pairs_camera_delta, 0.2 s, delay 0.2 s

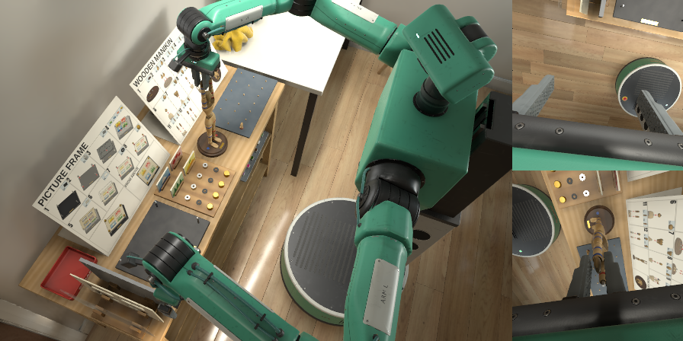R -162 -260 1172, -4 51 86, -91 -38 18, 17. L -159 258 868, -4 50 87, 36 -80 48, 110. Base. Camera 1252, 4 -50 -86

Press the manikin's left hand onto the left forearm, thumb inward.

R: position x=+9 y=-24 z=-29 rotation rx=+0.3 ry=-0.5 rz=+0.3 grip=+5 | L: position x=+0 y=+0 z=+0 rotation rx=+0.0 ry=-0.1 rz=+0.0 | base forward=+0 left=+0 turn_left=+0.0
